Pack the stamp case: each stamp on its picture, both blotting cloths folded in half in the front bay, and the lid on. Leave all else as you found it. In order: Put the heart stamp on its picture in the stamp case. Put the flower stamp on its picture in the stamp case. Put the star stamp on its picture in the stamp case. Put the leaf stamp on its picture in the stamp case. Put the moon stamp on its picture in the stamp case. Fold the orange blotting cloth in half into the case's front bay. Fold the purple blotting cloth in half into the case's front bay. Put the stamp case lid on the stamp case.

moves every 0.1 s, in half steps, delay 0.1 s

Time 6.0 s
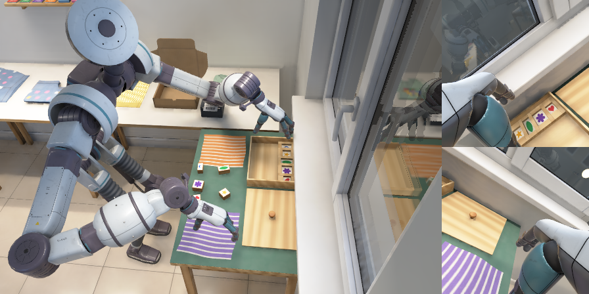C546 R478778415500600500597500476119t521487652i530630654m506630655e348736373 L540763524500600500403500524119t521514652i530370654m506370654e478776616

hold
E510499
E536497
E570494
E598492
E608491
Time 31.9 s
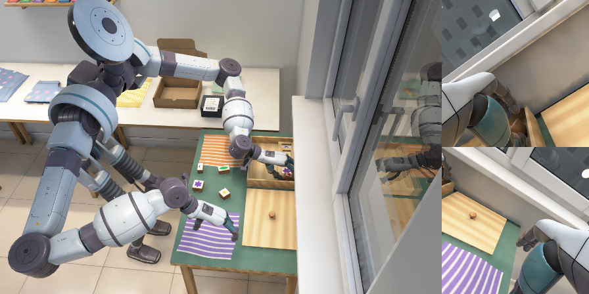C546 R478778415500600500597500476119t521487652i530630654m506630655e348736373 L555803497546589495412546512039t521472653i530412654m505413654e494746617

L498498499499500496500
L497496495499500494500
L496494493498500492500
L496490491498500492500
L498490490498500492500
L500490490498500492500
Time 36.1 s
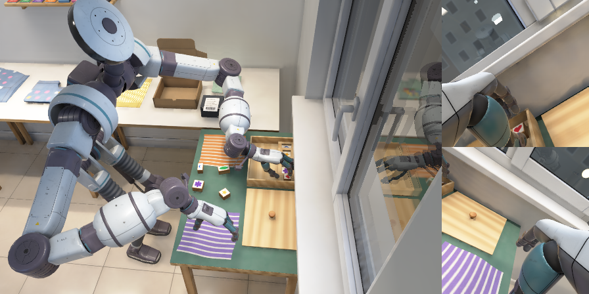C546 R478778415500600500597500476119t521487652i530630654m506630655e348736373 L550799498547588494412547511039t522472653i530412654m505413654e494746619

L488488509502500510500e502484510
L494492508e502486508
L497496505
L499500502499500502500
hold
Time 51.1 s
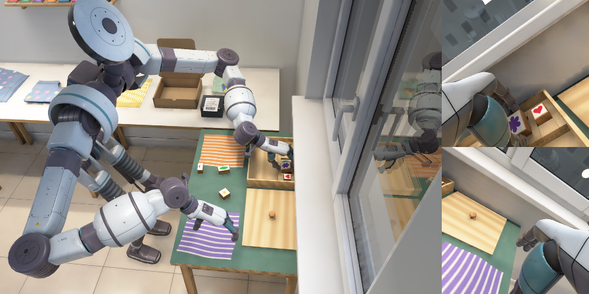C546 R478778415500600500597500476119t521487652i530630654m506630655e348736373 L556804512534594496407534512046t522475653i530409655m506409655e492740631

hold
Lt500505500
Lt500501500
hold
Lt500499500
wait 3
L490488502500500498500
L480474503
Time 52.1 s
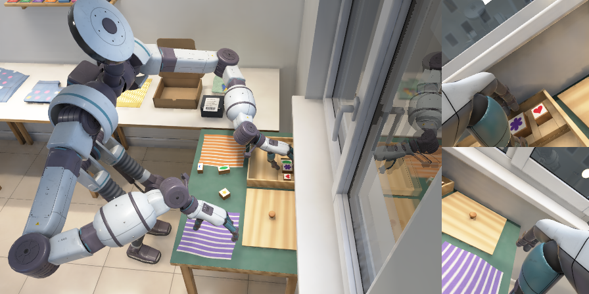C546 R478778415500600500597500476119t521487652i530630654m506630655e348736373 L556804513534594496407534512055t522480653i530405655m506404655e492740631

L463462501500506498500
L450456498502514501500
L436450493503520503500e497468530
L431450488501524506500e499462529
L434464483502530508500e498468527
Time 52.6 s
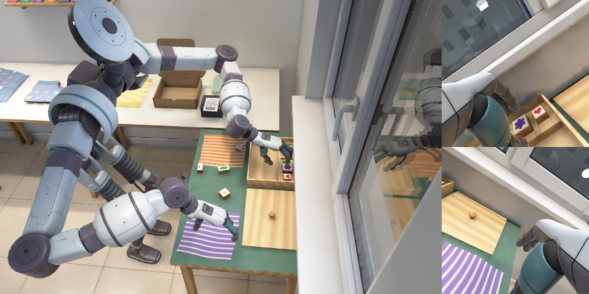C546 R478778415500600500597500476119t521487652i530630654m506630655e348736373 L544793512533594493408534522055t522480653i530405655m506404655e491734637

L442484481504532507500e496476524
L452492481505534505500
L458496481505534505500
L463502482506534507500
L467500482503536505500
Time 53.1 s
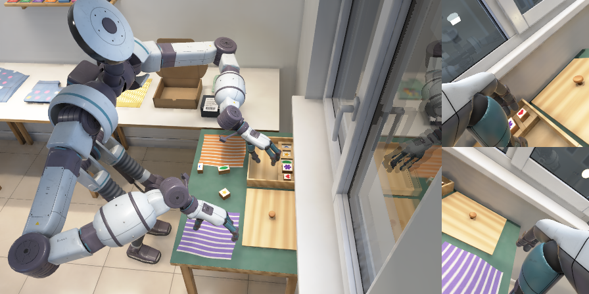C546 R478779415500600500597500476119t521487652i530630654m506630655e348736373 L530790507526596488417529548055t522480653i530405655m506404655e490729642

L467500482503536505500e501474512
L467502483505534505500e502470508
L471500482505534505500e503468503
L473500482505536503500e504468501
L473502482505536505500
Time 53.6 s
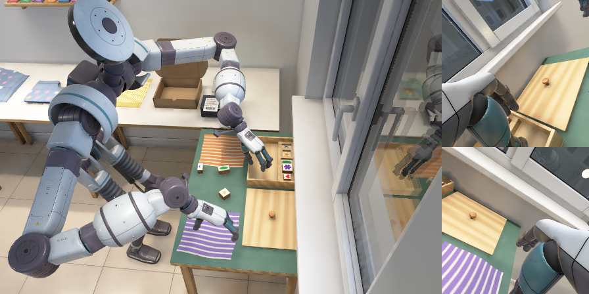C546 R478778415500600500597500476119t521487652i530630654m506630655e348736373 L522789502519597486435523572055t522480653i530405655m506404655e491722643

L473502484505534505500
L475500483505534505500
L475502483505534505500
L477500481505536505500e514448480
L477500481505536505500e516442473
